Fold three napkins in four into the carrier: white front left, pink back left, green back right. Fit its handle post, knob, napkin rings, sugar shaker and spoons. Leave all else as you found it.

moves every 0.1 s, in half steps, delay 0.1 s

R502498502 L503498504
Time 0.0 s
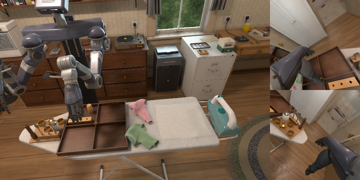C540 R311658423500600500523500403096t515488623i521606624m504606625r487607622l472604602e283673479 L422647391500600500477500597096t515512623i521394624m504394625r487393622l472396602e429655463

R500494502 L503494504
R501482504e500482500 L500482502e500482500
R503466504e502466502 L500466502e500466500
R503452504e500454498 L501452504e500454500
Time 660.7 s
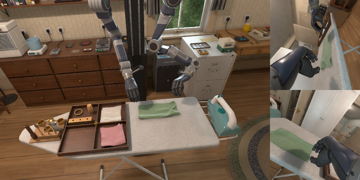C540 R499679444525591466511463408022t515528624i521565625m504566625r487566622l472568609e460612552 L564677448488571431586542529023t515472624i521434625m504434625r487434621l472432609e533622520

R496480499516504497500 L500482502
R498480500516502497500 L500486502
R498486500514502499500 L498492502
R498490500510502500500 L498496500
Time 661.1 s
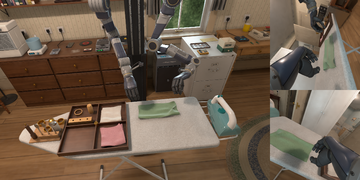C540 R499674444526594477508475404022t515528624i521565625m504566625r487566622l472568609e456613551 L564673449488571431586542529023t515472624i521434625m504434625r487434621l472432609e532622521

hold
R500498500502500500500 L500498502
hold
hold
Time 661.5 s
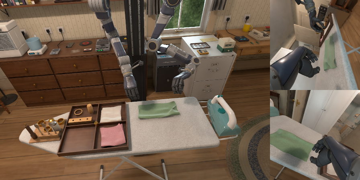C540 R498673444525595482507480402022t515528624i521565625m504566625r487566622l472568609e456614550 L564672449488571431586542529023t515472624i521434625m504434625r487434621l472432609e532622521

R492496502502500498500t500496500i500504500m500504500r500504500l500504500 L496496493502496502500t500505500i500495500m500496500r500495500l500495500
R485492497503500495500t500487500i500512500m500512500r500510500l500512500 L493492485504492501500t500507500i500493500m500494500r500493500l500493500
R480488494505500493500t500480500i500519500m500515500r500518500l500517500 L489488476506488501500i500494500m500494500
R476484491509498492500t500484500m500515500l501513500 L488486468509484502500
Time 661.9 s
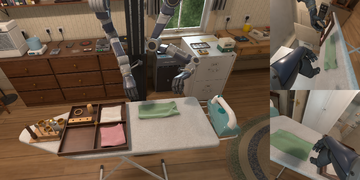C540 R497672443527595483507481402030t515524625i521570625m504570625r487570622l472572609e454614549 L564672447490572432585542532030t515476624i521431625m504431625r487430622l472428609e530621521

R476482491509498492500r500511500 L487486464509482504500
R476484491508500490500m500505500l500503500 L485488464511482504500
R476486491508500490500l500503500 L485488466511482502500
R476484491509498492500 L484488469509482502500
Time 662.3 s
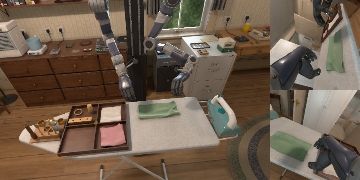C540 R492669441533594490506487401061t515509625i521585625m504584625r487586622l473586609e448616546 L561669439496578437578541546036t515479624i521428625m504428625r487427622l472425609e526620522

R476486491509498492500 L482490471509482502500e471488498
R476488493509500492500 L480492471511482502500
R476488493509500492500 L478492474511482502500
R478488490508500490500 L477492476509482502500
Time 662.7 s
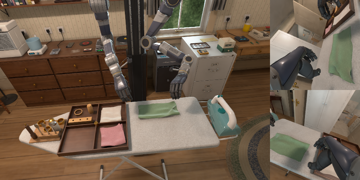C540 R487666439539592496507493400062t515508624i521585625m504585625r487586622l473588609e447618543 L557667432503582443570539560036t515479624i521428625m504428625r487427622l472425609e521618522

R480492492508500490500 L477494478509482502500
R480494492509498492500 L476496482509482502500
R480494492511498492500 L475496485509482504500
R480496492508500490500 L471496487511482504500e462476493
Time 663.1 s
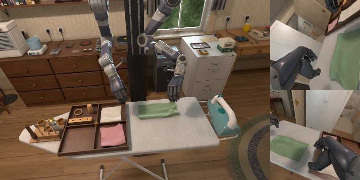C540 R483664437546589503507499400062t515508624i521585625m504585625r487586622l473588609e447620539 L552667427508587451561535571036t515479624i521428625m504428625r487427622l472425609e516614522

R480498494504500491500 L470498492511482502500e457472490
R480500494502500491500 L470498494509482502500e460470492
R480500494502500491500 L468500494509482502500e462468491
R482500493502500489500 L466502492511482502500e459464488
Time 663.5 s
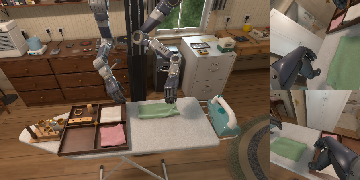C540 R479664435552585507508503400062t515508624i521585625m504585625r487586622l473588609e449621535 L546666424512590459549530582036t515479624i521428625m504428625r487427622l472425609e507609521

R482500493500500490500 L466502492511482504500e458460482
R482500493500500492500 L466502492509484504500e461458479
R482502493500500492500 L464504493509484502500e467462486
R482502493500502490500 L462506491511482502500e472466493
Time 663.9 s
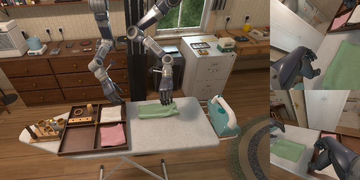C540 R475664433558581508508504400062t515508624i521585625m504585625r487586622l473588609e450622532 L539667423515594468537525590036t515479624i521428625m504428625r487427622l472425609e498600517

R485502495500502490500 L462508493511482502500e476466491
R484500493500500492500 L460508494511482502500e475464485
R484500493500500492500 L460510492511482504500e473460479
R485502495500500490500 L459510490509482504500e476456470
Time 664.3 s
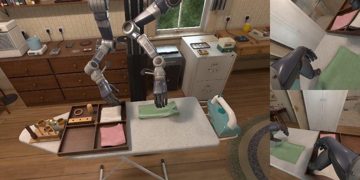C540 R471664431564577508508504400062t515508624i521585625m504585625r487586622l473588609e451623528 L530669421517596478524517596036t515479624i521428625m504428625r487427622l472425609e492592514

R487502494500500490500 L457510490509482502500e477450466
R487502494500500492500 L458512492511484502500e478448460
R487502494500500492500 L460510496509486502500e483450456
R489502496500500492500 L465510497509486502500e490466471
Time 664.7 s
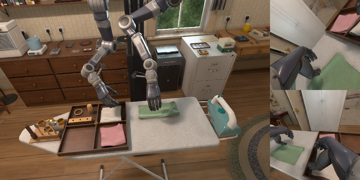C540 R468665429569572508508503400062t515508624i521585625m504585625r487586622l473588609e452624524 L520672418517598488510510599036t515479624i521428625m504428625r487427622l472425609e487582507

R491504498501500494500 L467510496509488502500e497486486
R493502497501500494500 L471510496507488503500e501498494
R493502497 L471508498507488503500e501500496
R493504497501502496500 L473508497504490501500e501500496
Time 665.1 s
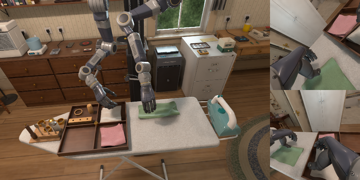C540 R465665428573567508508504400062t515508624i521585625m504585625r487586622l473588609e452625521 L512675417515599496500504600036t515479624i521428625m504428625r487427622l472425609e486577503

R495502497501502494500 L475508497504490501500e503502493
R498502498499500494500 L477508498504490501500e502502491
R498500500 L490506500e502504491
L498500500e501502496
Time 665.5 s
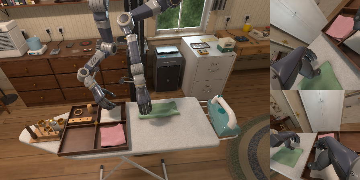C540 R464666427576564508508503400062t515508624i521585625m504585625r487586622l473588609e452625519 L506677416515599501493500600036t515479624i521428625m504428625r487427622l472425609e486578502

Le501502496
hold
hold
hold
hold
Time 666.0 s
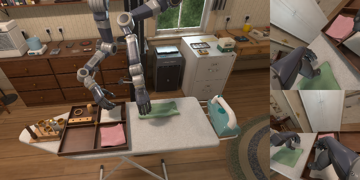C540 R464666427576564508508503400062t515508624i521585625m504585625r487586622l473588609e452625518 L506677416515599501492500600036t515479624i521428625m504428625r487427622l472425609e486578501

R505500503 L505498503
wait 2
R502498502
hold
L502502502e502506502
